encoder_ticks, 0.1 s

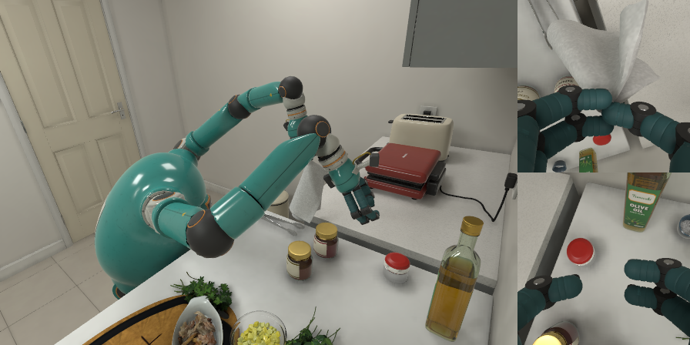R joints 126 92 -65 90 -99 93 -39, 599 -432 231, 55 -20 -81, -42 -91 -6, 32, tips 0 -25 130, 12 24 131, -12 24 131. L joints 156 24 -89 51 -60 93 85, 532 -119 238, 22 -12 -97, 90 40 15, 0, tips 0 7 129, 12 -2 130, -12 1 129. Torso joints 374. Camera 304 -970 614, 6 90 -43, 99 -10 -7
3484,3094,1313,3067,925,3111,1599,32,0,-25,130,12,24,131,-12,24,131,3826,2320,1038,2627,1363,3101,3011,0,0,7,129,12,-2,130,-12,1,129,374

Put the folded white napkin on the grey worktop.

3484,3094,1313,3068,925,3111,1599,32,0,-25,130,12,24,131,-12,24,131,3808,2253,1019,2472,1341,3119,2959,0,0,1,125,12,4,127,-12,4,127,374
